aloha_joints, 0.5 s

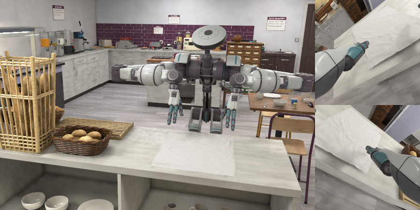R joints 116 56 -87 134 67 -87 79, 560 -141 1014, -21 0 -98, 98 0 -21, 35, tips 73 128 92, 38 177 119, 7 189 126. L joints 114 64 -84 135 67 -85 71, 559 199 1014, -20 0 -98, -98 0 20, 34, tips 73 -128 92, 38 -177 120, 6 -188 129. Torso joints 440. Camera 2397 190 1599, -94 -23 -27, -24 97 1
[1.982, 1.118, -1.465, 2.358, 1.171, -1.477, 1.247, 0.29, 0.073, -0.128, 0.092, 0.038, -0.177, 0.120, 0.006, -0.188, 0.129, 2.024, 0.978, -1.513, 2.346, 1.169, -1.518, 1.376, 0.29, 0.073, 0.128, 0.092, 0.038, 0.177, 0.119, 0.007, 0.189, 0.126, 0.440]

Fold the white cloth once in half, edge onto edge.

[1.994, 1.096, -1.462, 2.303, 1.100, -1.445, 1.222, 0.29, 0.073, -0.128, 0.091, 0.038, -0.177, 0.120, 0.006, -0.190, 0.125, 2.030, 0.968, -1.506, 2.300, 1.092, -1.488, 1.347, 0.29, 0.073, 0.128, 0.091, 0.038, 0.177, 0.119, 0.007, 0.189, 0.126, 0.441]
